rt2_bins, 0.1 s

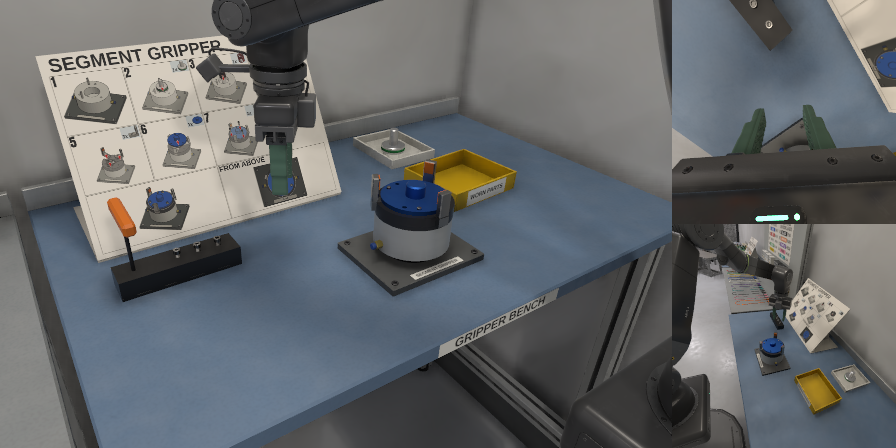R 560 271 135, 1 0 -100, 82 -58 0, 42. Base. Camera -38 579 459, 72 -48 -51, -55 -84 1

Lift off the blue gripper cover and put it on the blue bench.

0 119 112 135 128 129 105 158 128 128 128
